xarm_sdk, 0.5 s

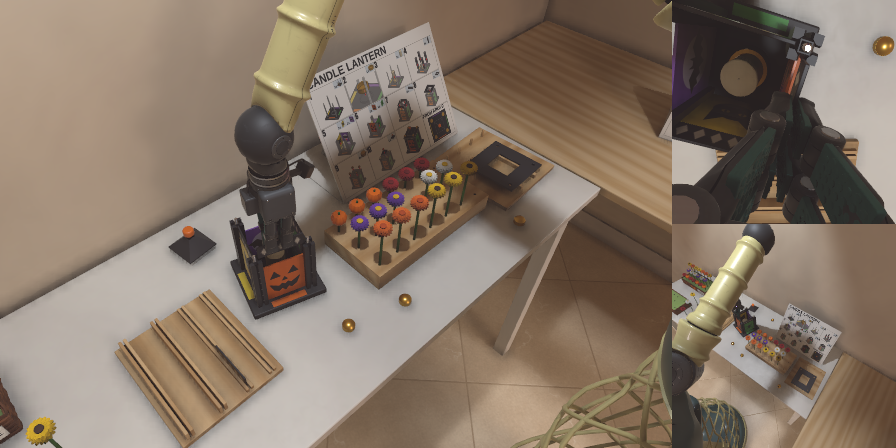R 645 -394 180, 0 0 -100, -41 91 0, 2. Base. Camera 552 228 878, -1 -69 -73, -100 2 0
arm.set_servo_cartesian([645.4, -394.3, 180.3, -180.0, 0.0, -155.7])
arm.set_gripper_position(17)
base.move(0.0, 0.0, 0.0)

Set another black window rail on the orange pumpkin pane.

arm.set_servo_cartesian([645.9, -394.2, 172.0, -180.0, 0.0, -155.2])
arm.set_gripper_position(0)
base.move(0.1, 0.0, 0.0)
